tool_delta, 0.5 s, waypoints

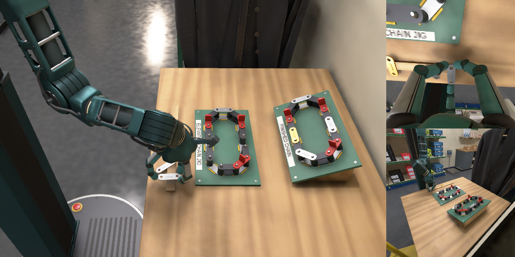R -37 715 552, 0 100 0, -43 0 -90, 43, tips 0 -14 153, 14 8 154, -51 29 152. Base. Camera 752, 0 70 71, 100 -1 0

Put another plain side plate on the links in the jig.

R511492466500500507485t500502499i497498499m503498500 B500500500
